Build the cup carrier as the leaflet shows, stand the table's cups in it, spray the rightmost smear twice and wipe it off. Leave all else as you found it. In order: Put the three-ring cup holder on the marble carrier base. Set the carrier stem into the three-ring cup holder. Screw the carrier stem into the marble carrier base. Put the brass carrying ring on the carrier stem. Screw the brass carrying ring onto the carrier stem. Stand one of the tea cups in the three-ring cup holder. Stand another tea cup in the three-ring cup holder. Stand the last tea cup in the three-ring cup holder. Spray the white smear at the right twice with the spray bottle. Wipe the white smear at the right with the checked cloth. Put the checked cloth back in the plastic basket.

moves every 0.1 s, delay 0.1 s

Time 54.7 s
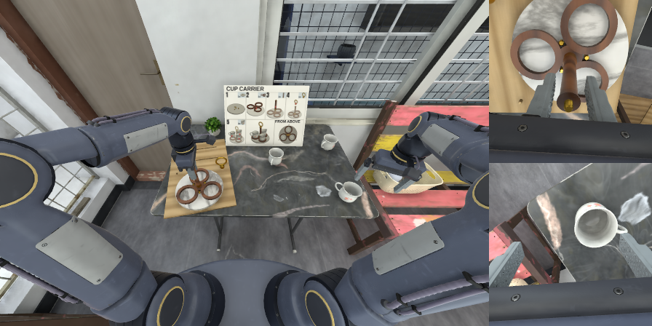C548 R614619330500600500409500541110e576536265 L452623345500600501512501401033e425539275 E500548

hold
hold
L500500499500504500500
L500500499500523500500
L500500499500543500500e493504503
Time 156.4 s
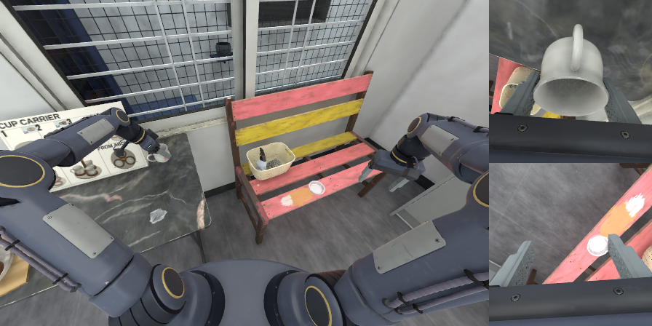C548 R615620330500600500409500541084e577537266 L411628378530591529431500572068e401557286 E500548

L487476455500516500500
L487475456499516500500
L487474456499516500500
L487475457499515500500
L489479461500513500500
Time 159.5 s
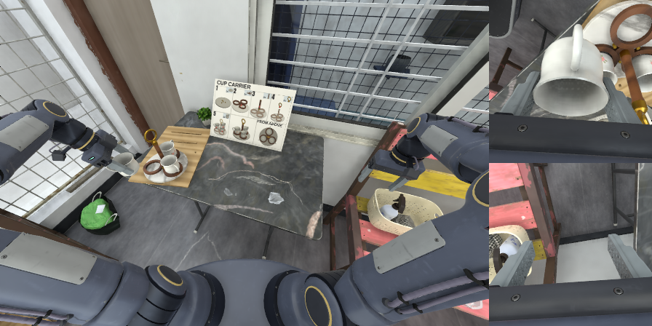C548 R615620330500600500409500541084e579537265 L401610344540590515466500594068e407545264 E500548

B500504510
hold
hold
hold
hold
L499502506
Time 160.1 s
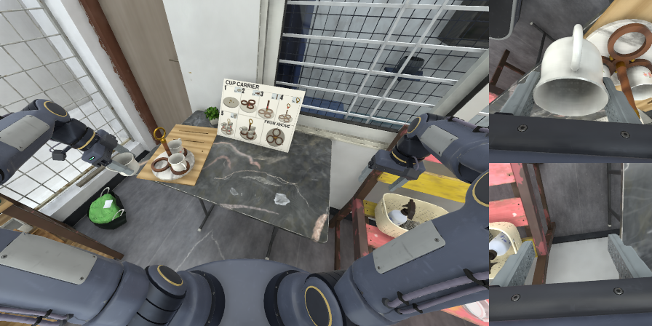C548 R615620330500600500409500541084e577537266 L401610344539591514466500594068e405545263 E500548

L498506515
L496512529
L494516539500499500500
L492520548
L492521548
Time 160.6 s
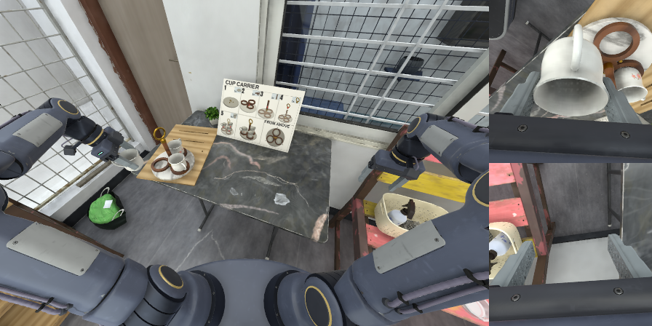C548 R615620330500600500409500541084e577537266 L399614355540591514466500594068e399552273 E500548

L496522542
L501522533501499500500
L505519520
L506513510
L505506503
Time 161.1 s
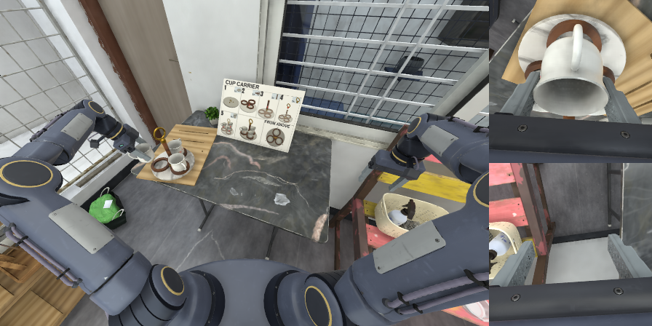C548 R615620330500600500409500541084e577537266 L398626374540591514465501594068e395565290 E500548

hold
hold
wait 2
L503502501
L507506502
L513511503
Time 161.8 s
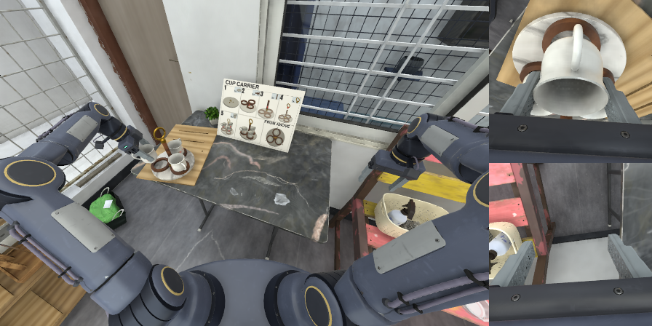C548 R615620330500600500409500541084e577537266 L399628376540591515465500594068e395566291 E500548

L515514503
L512516503
L506514501
L502512500
L500509499
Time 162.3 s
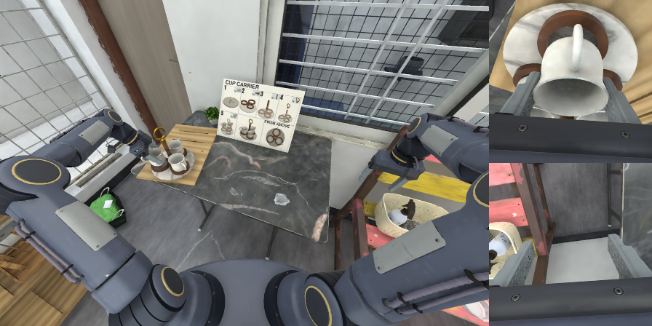C548 R615620330500600500409500541084e577537266 L405635377540591515465500594068e396567293 E500548

L500507499
L500504499
hold
L500500499
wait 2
L500500499500500500516
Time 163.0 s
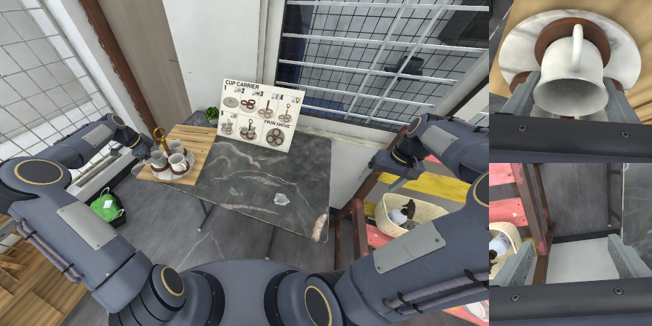C548 R615620330500600500409500541084e577537266 L405639378540591515465500594068e395568294 E500548

hold
hold
hold
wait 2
L500496499
L498491498
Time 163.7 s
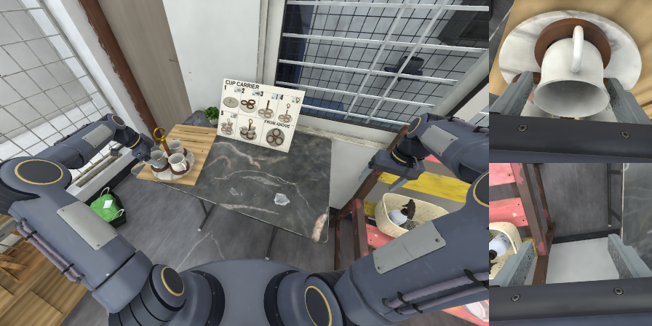C548 R615620330500600500409500541084e577537266 L405639377540591515465500594084e395568294 E500548

L494483497
L491474496
L488468493499497501500
L487469489498491502500
L486475481497482504500
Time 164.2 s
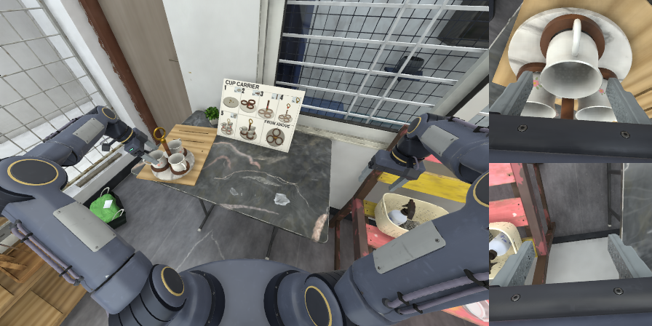C548 R615620330500600500409500541084e577537266 L402630376539591515464500593084e396565291 E500548

L487484472495473506500
L488490465493465507500
L487494461492460508500
L487495458491458507500
L487495457490458506500
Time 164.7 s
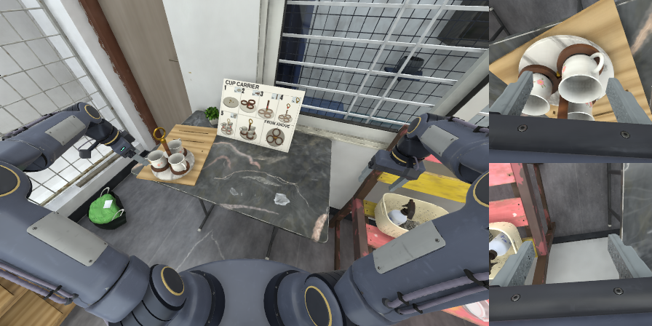C548 R615620330500600500409500541084e577537266 L395622362520596521423502564084e404550276 E500548

L487495457489458504500
L488495456489457502500
L489495456489458501500
L490494458489461500500
L491495464491467500500
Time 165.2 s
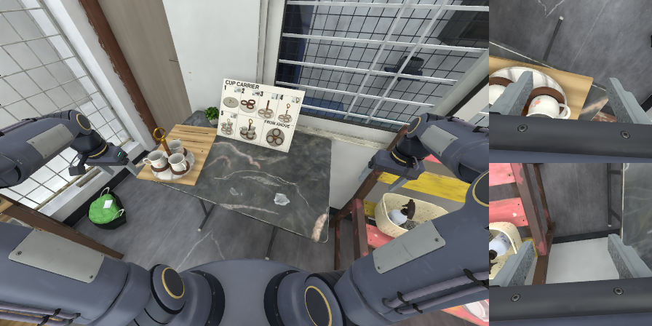C548 R615620330500600500409500541084e577537266 L388620340501599510400502494084e413541263 E500548

L494497474493476500500
L498499486496486499500
L500499494498494499500
hold
L500499499
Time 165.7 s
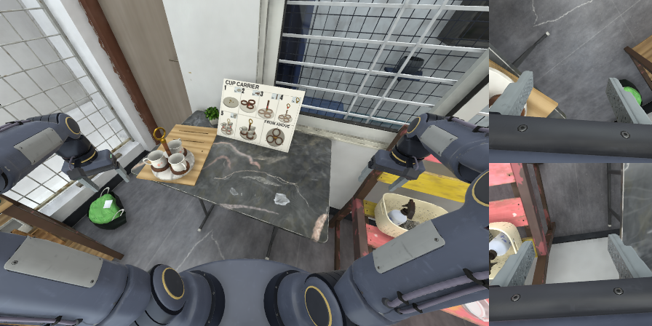C548 R615620330500600500409500541084e577537266 L386619329500600500410500457084e415539259 E500548

hold
B499498501
B496492503
B491484506
B485474509
B480466511
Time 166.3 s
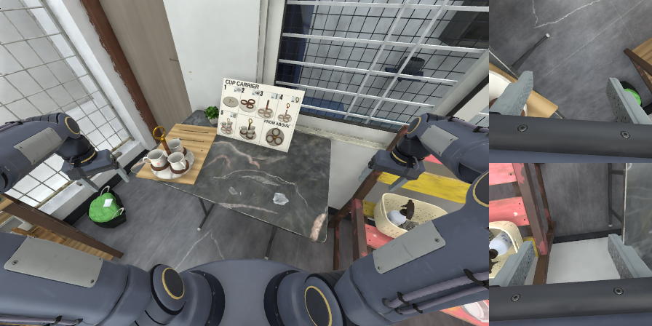C548 R615620330500600500409500541084e578537265 L386619329500600499409500458084e416539259 E500548

B476458514
B473452516
B470446519
B468442520
B466438521
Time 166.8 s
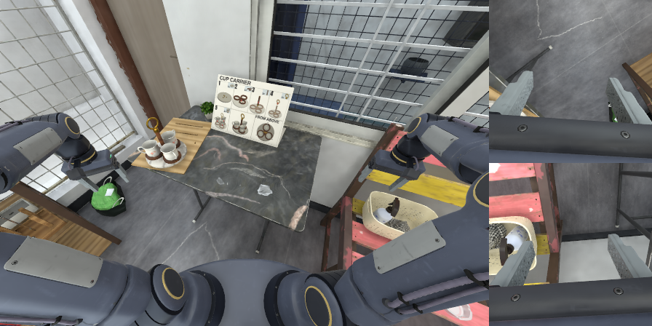C548 R615620330500600500409500541084e577537266 L386619329500600500409500458084e416539259 E500548

B465437521
B464436522
B465437521
B467440520
B469445519
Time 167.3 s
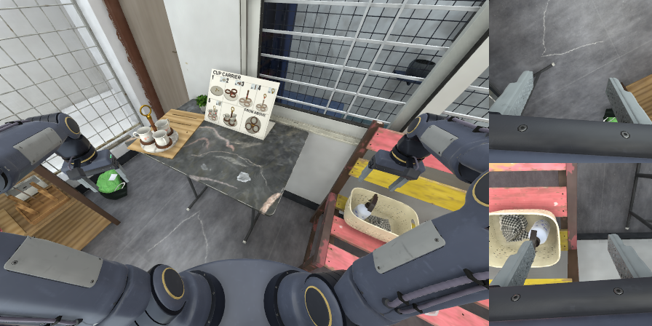C548 R614620330500600500409500541084e577537266 L386619329500600500409500458084e415539260 E500548

B472450517
B475455515
B479463512
B483470510
B488480507
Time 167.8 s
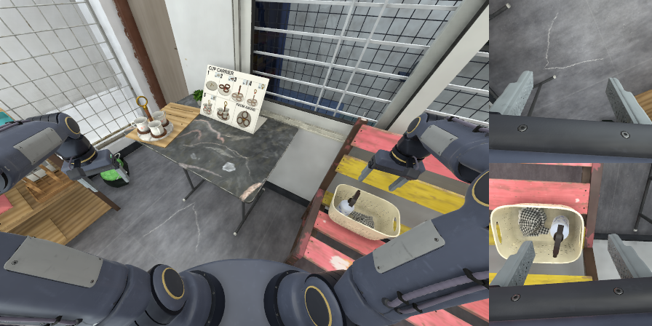C548 R614620331500600500409500541084e577537266 L386619329500600500409500458084e415539260 E500548

B494489504
hold
hold
hold
hold
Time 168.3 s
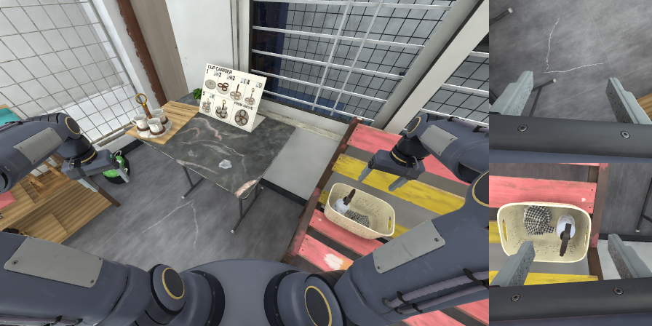C548 R614620330500600500409500541084e577537266 L386619329500600500409500458084e415539260 E500548

hold
R500506502497496500496
R500515507493492501500
R502527513488485501500
R504537517483480502506
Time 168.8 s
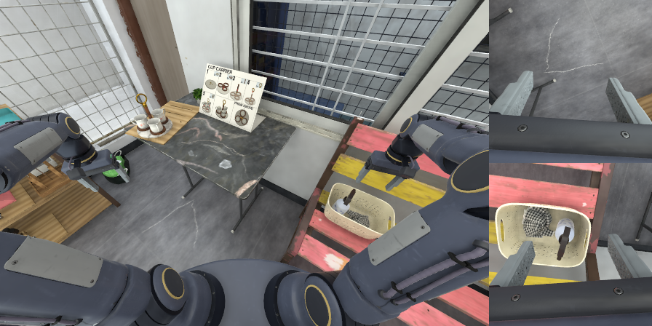C548 R615624332499600493406502534081e577538272 L386619329500600500409500458084e415539260 E500548

R505544520480475502500
R506546521478474502500
R505546522478473501500
R505546523479474500500
R507545525480475496500
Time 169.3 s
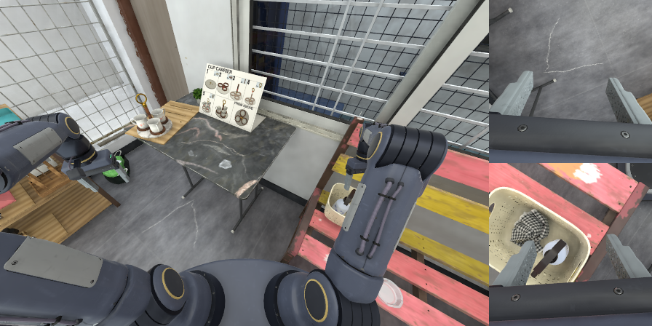C548 R617647343507591458401503489080e576556305 L386619329500600500409500458084e415539259 E500548

R510544526480474493500
R510545528480473491500
R510545528481473489500
R509543527482475489500
R509539526484476489500
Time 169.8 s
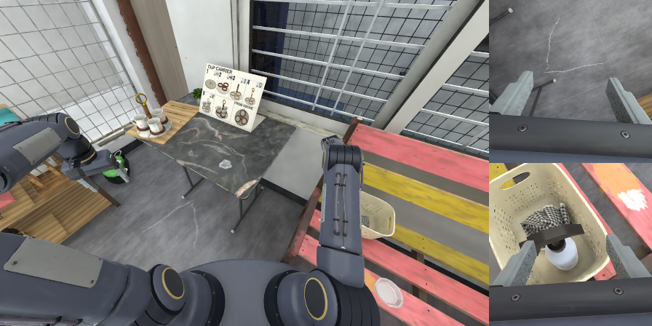C548 R622670357542568440417503445080e570588328 L386619329500600500409500458084e416539259 E500548

R507528520488482492500
R504518515492487494500
R503508508496493497500
hold
hold
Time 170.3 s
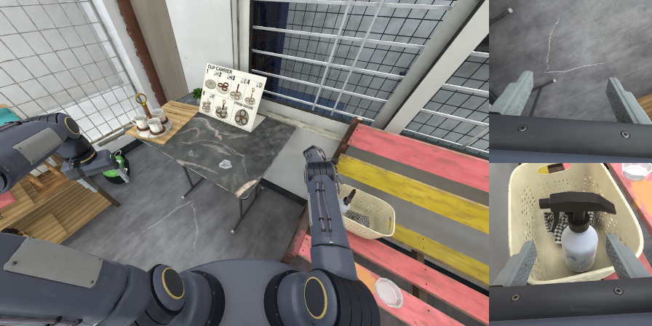C548 R624681365562553442432499427080e565612334 L386619328500600500409500458084e416539259 E500548

hold
hold
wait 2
R501498500
hold
R500499499
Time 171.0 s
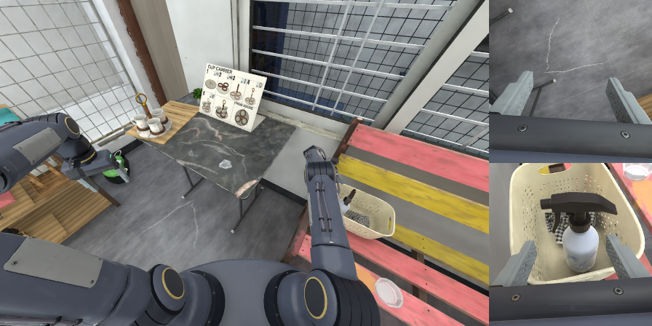C548 R624681365562553442432500426080e565612334 L386619329500600500409500458084e416539259 E500548

hold
hold
R502503497
R505507494
R509513489500501500500
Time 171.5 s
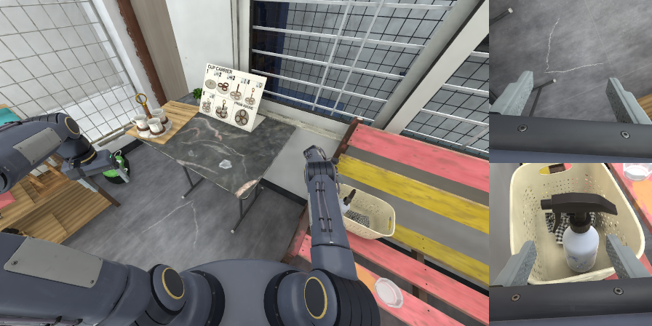C548 R624681365562553443432500426080e565612334 L386619329500600500409500458084e416539259 E500548

R513516485
R515515484
R515511485501500499500
R514507486
R513505486
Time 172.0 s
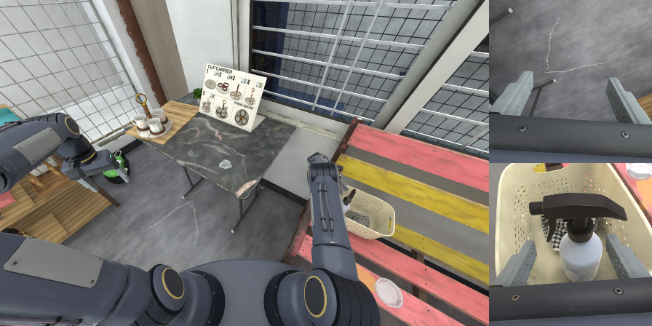C548 R631688359562553442432500427080e568613334 L386619329500600500409500458084e416539259 E500548

R511503489
R508502493
hold
R501500498
hold
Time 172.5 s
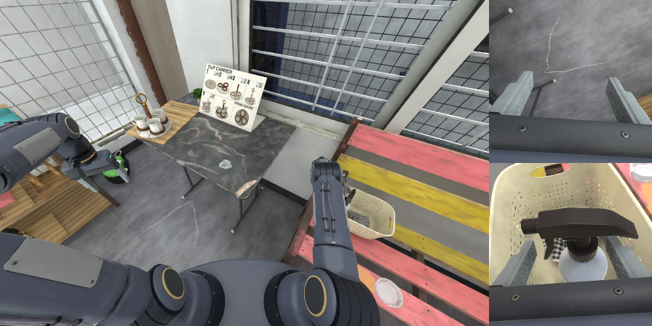C548 R635690354562553442432501427080e570611333 L386619329500600500409500458084e416539259 E500548

hold
R500499500500500500476
hold
hold
hold
hold
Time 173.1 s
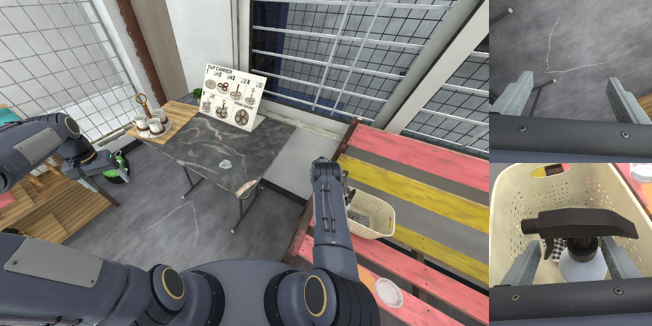C548 R636690354562553442432501427062e570611333 L386619329500600500409500458084e416539259 E500548

hold
R500499499
R501495499
R501489500
R501479500
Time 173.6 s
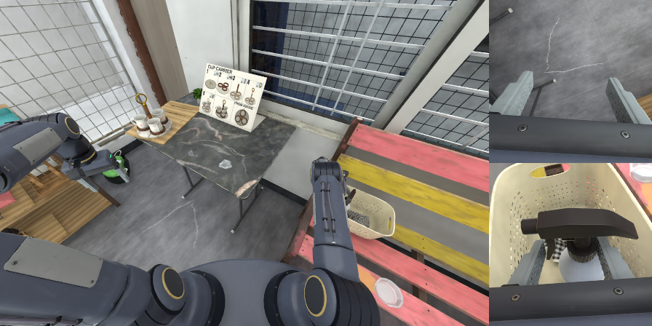C548 R635690354562553442432501427058e570611333 L386619329500600500409500458084e416539259 E500548

R499471499
R499461499
R499454499
R499450500499500501500
R498449500
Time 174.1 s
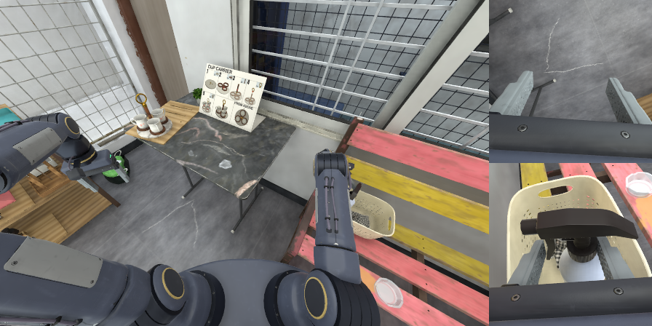C548 R635675354562553442432501427058e568598332 L386619329500600500409500458084e416539259 E500548

R493451499500498500500e487465491
R486453499500495500500
R478454498500492500500
R474457498500491500500
R468460498500489500500
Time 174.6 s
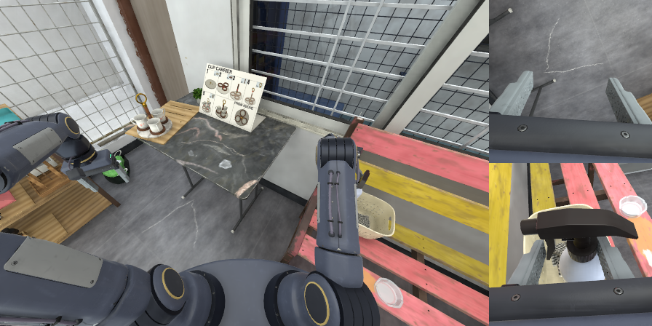C548 R630650354565553446437500423058e561578326 L386619329500600500409500458084e416539259 E500548

R463462498499487500500
R459463497499486500500
R458464497500486500500
R460465497500486500500
R460465497500485500500
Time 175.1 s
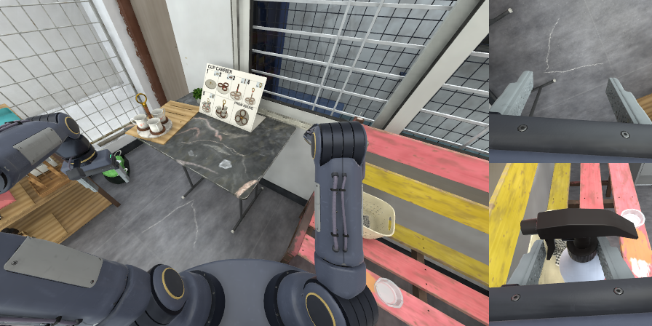C548 R612631353576553463456500410058e548557312 L386619329500600500409500458084e416539259 E500548

R460464497500486500500
R459463498500486500500
R459464498499486500500
R458466498498486499500
R458473496496486499500
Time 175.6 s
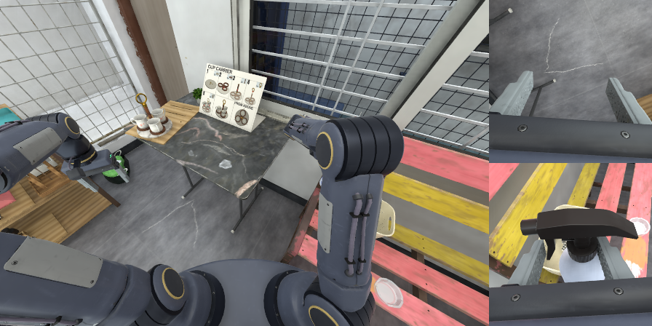C548 R590613352583553484481500402058e543543294 L386619329500600500409500458084e416539259 E500548

R455479496494485498500
R453488495491484497500
R451496495488484496500
R452503495485484495500e475503497
R451507495483483494500
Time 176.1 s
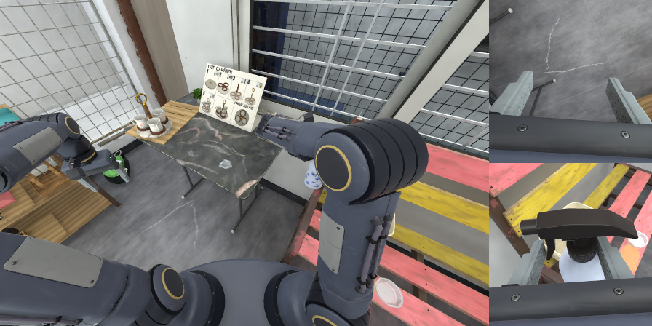C548 R567604351587549501508487401058e537539284 L386619329500600500409500458084e416539259 E500548

R450510494482483494500
R450512493482483494500
R449512494483483494500
R448511495483483494500
R449511495483483494500
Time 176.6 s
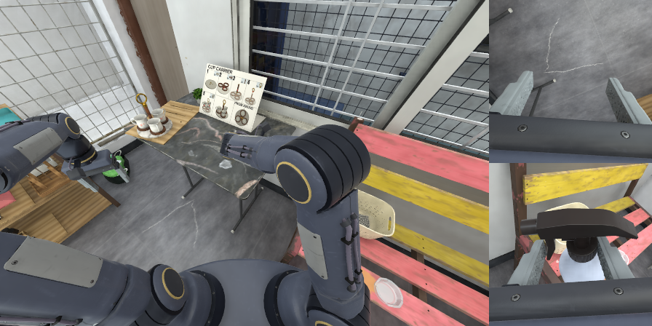C548 R541610348590542514533457416058e524543284 L386619329500600500409500458084e416539259 E500548

R453511495484484494500
R460510496486487495500
R466508496488489496500
R477505497492492497500
R485503498495494498500
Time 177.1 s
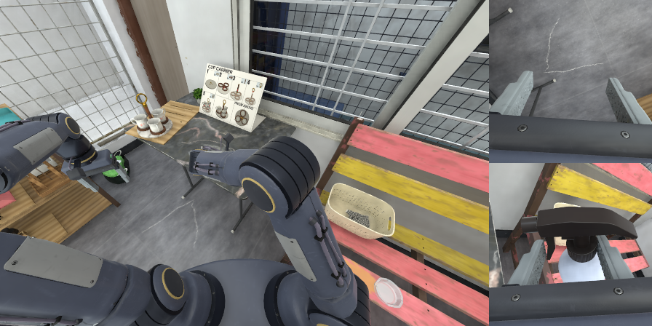C548 R518615346588539526546434441057e512549285 L386619329500600500409500458084e416539259 E500548

R493501499
R499500499499499499500
R501499499
hold
hold
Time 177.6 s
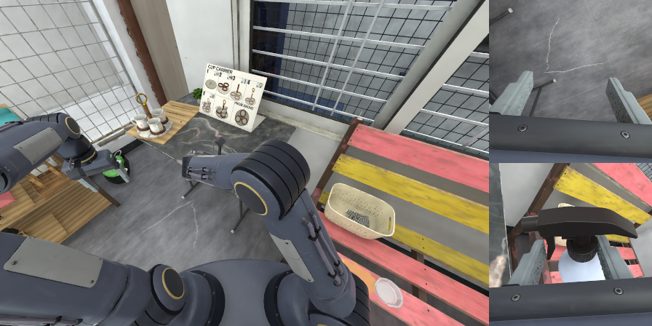C548 R514617346588538529548430447057e510550285 L386619329500600500409500458084e416539259 E500548

R501499499499500500490
R501499499499500500490
R501499499500500500490
hold
hold
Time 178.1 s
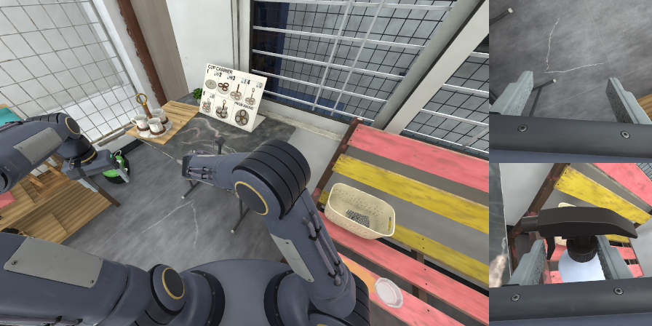C548 R514617346588538529548430447057e510550285 L386619329500600500409500458084e416539259 E500548

R501498499499500499490
R501499499499500499490
R501499499500500499490
R501499499500500500490
R501499499500500500490
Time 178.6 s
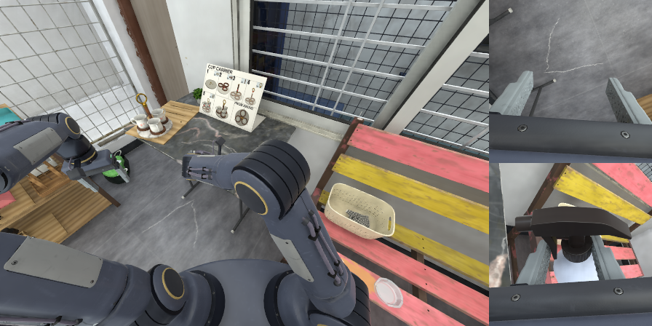C548 R514617346588538529548430448046e510550285 L386619329500600500409500458084e416539259 E500548

R501499499500500500490
R501499499500500499490
hold
hold
hold
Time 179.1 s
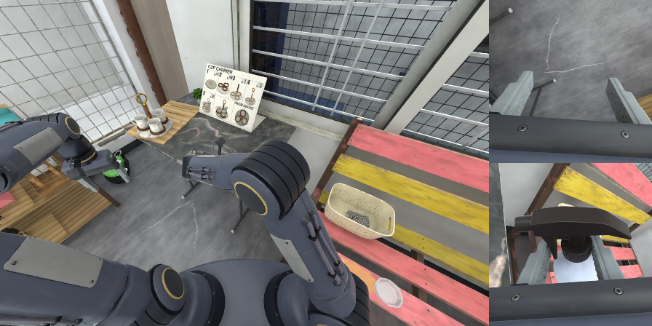C548 R514617346588538529548430447045e510550285 L386619329500600500409500458084e416539259 E500548

hold
R501499499500500501514
R501499499500500501513
hold
hold
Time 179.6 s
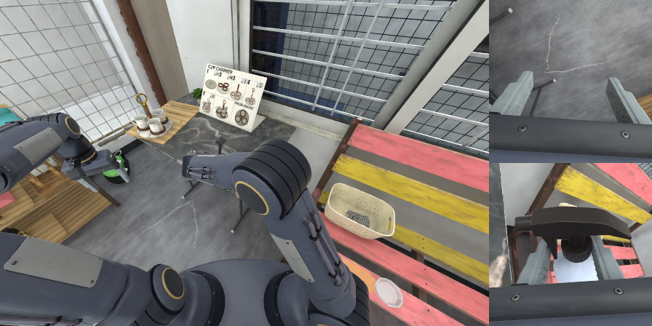C548 R514617346587539529549430447045e511550285 L386619329500600500409500458084e416539259 E500548

hold
hold
R501499499500500499490
R501499499500500499490
R501499499500500499490
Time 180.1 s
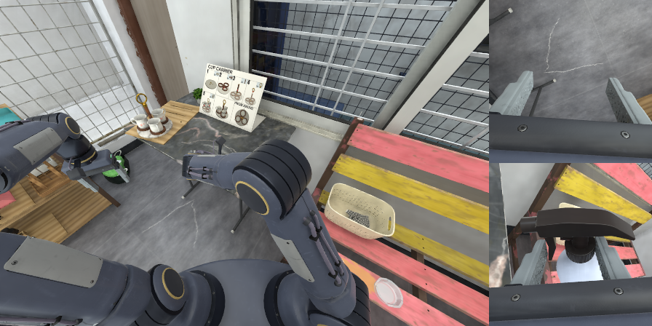C548 R514617346587538529548430447052e510550285 L386619329500600500409500458084e416539259 E500548

R501499499499500500490
R501499499499500500490
R501499499500500500490
R500499499500500499490
hold
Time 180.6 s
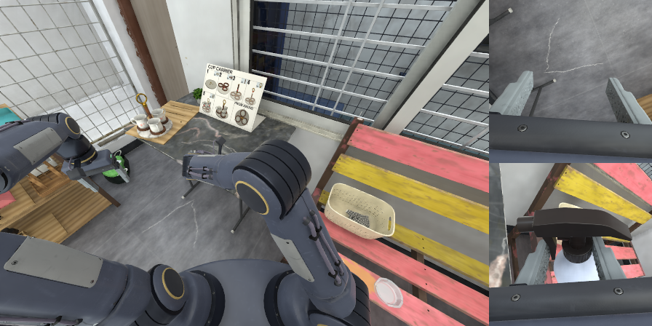C548 R514617346587539529548430447047e510550285 L386619329500600500409500458084e416539259 E500548

R501499499500500500490
R501499499500500500490
R501499499500500500490
hold
hold
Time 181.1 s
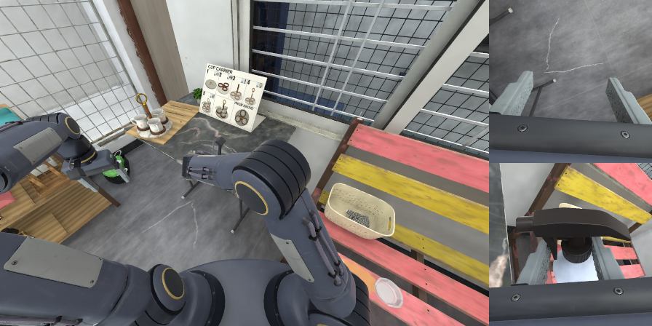C548 R514617346587538530548430447045e510550285 L386619329500600500409500458084e416539259 E500548

hold
hold
R506497499501502500514
R512495499503504501509
R521493500506507502500
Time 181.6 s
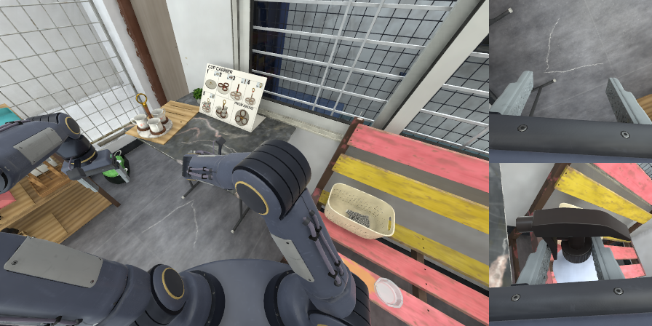C548 R514617346588538529548431446045e511550285 L386619329500600500409500458084e416539259 E500548

R529492501509509502500e510494498
R538491502512512503500e514492498
R545489502514514505500e519490499
R550487502516516506500
R553486502517517506500
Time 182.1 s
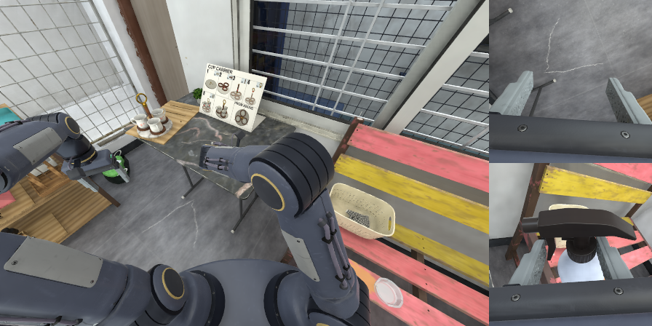C548 R530613347590539520541445427056e518545284 L386619329500600500409500458084e416539259 E500548

R552487503517517505500
R552487503517518505500
R552487503517518505500
R554487503517517506500
R552492504516516505500
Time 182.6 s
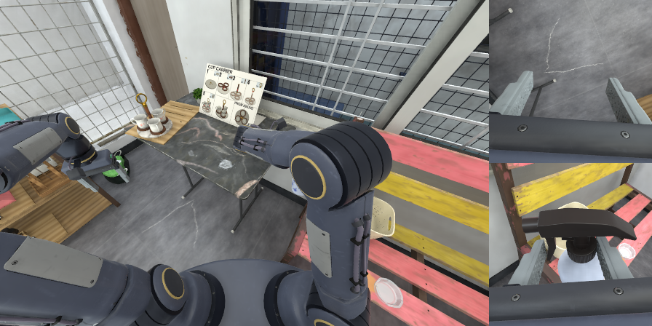C548 R556606349589545505518474405056e531540284 L386619329500600500409500458084e416539259 E500548

R549498503514516504500
R548505503511516503500
R547510502508516502500
R547519501505515501500
R544526501502514500500
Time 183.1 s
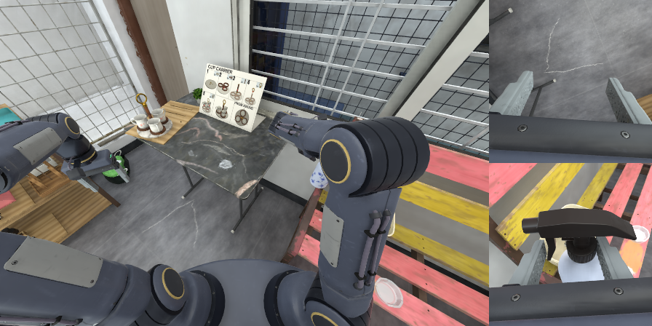C548 R582607351585552491490497400057e542540288 L386619329500600500409500458084e416539259 E500548

R544530501501515500500e502520534
R541530502500514500500
R540531501500514500500
R540533500500514500500
R540532500501514499500
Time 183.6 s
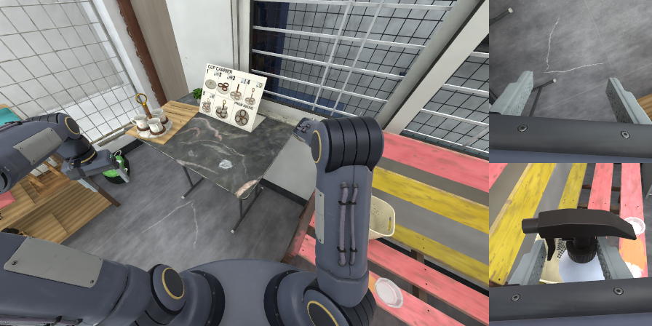C548 R604622352580552470465499406057e545550304 L386619329500600500409500458084e416539259 E500548

R542532500501514499500
R542531501500514500500
R540532502500513500500
R537535502500512500500
R531537501501511500500
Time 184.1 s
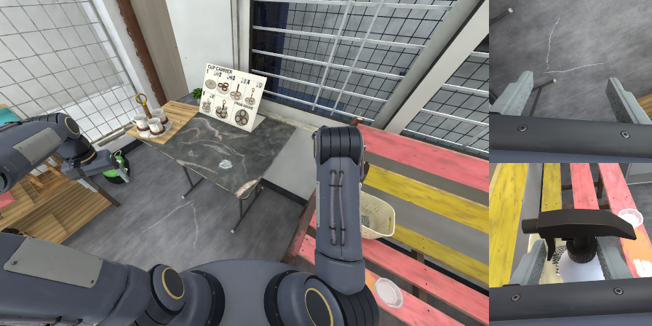C548 R624639353570552451443500418057e556568321 L386619329500600500409500458084e416539259 E500548

R524538501501509500500
R518540501500506500500
R511541500500503500500
R505542500
R501540499
